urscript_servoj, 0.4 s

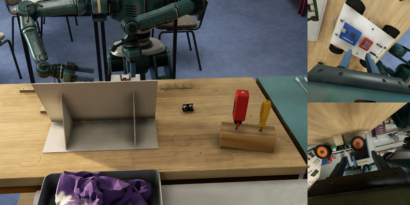R joints 41 90 -80 102 -7 66 -127, 316 -292 85, 9 97 -21, -100 9 0, 74. L joints 101 -8 -103 77 -76 79 -1, 410 -124 127, 0 -1 -100, -99 -13 0, 41. Torso joints 406. Base. Camera 1770 -355 844, -82 20 -54, 24 97 0
servoj([0.7194, 1.5645, -1.4028, 1.7807, -0.1159, 1.1513, -2.2119]) # right
rq_move(82) # right
servoj([1.7709, -0.1372, -1.7898, 1.3416, -1.3195, 1.3753, -0.0096]) # left
rq_move(160) # left
set_torso([0.406])
set_base([0.000, 0.000, 0.0000])

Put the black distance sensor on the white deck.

servoj([0.7230, 1.5708, -1.3994, 1.7878, -0.1167, 1.1511, -2.2043]) # right
servoj([1.8089, -0.0812, -1.8393, 1.3513, -1.2679, 1.3459, 0.2316]) # left
set_torso([0.403])
